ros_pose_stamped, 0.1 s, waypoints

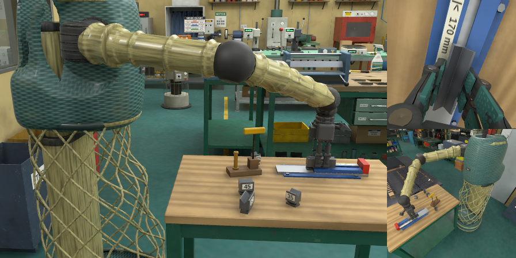R 877 -39 47, -1 0 -100, 7 -100 0, 30. Base. Camera 632 -1389 563, -16 94 -29, 99 17 -1
pose: {position: {x: 0.8773, y: -0.0391, z: 0.0471}, orientation: {x: 0.999, y: 0.037, z: -0.003, w: 0.001}}
gripper: {position: 0.0297}
base: {forward: 0.0000, left: 0.0000, turn_left: 0.000}

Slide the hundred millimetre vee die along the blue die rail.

pose: {position: {x: 0.8871, y: -0.0375, z: 0.0491}, orientation: {x: 0.999, y: 0.046, z: -0.001, w: 0.002}}
gripper: {position: 0.0002}
base: {forward: 0.0002, left: 0.0000, turn_left: -0.001}
